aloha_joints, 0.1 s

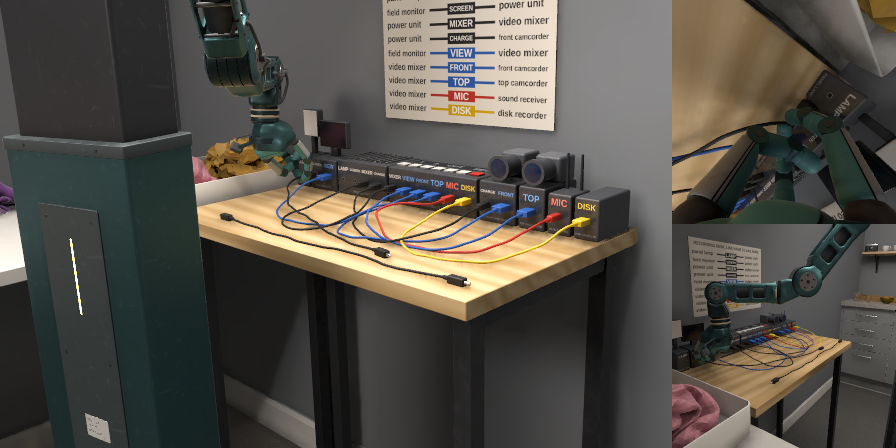R joints -28 29 60 4 -93 42, 552 199 35, 55 -13 -82, 80 -20 57, 16, tips 0 29 104, 9 5 152, -9 5 152. Torso joints 773. Base. Camera -725 -786 355, 79 55 -26, 56 -83 -5
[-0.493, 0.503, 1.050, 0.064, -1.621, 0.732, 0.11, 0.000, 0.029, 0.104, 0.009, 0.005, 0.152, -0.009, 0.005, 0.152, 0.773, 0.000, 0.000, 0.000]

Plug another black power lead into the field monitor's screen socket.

[-0.478, 0.525, 1.017, 0.060, -1.607, 0.717, 0.11, 0.000, 0.030, 0.106, 0.009, 0.005, 0.153, -0.009, 0.005, 0.153, 0.773, 0.000, 0.000, 0.000]
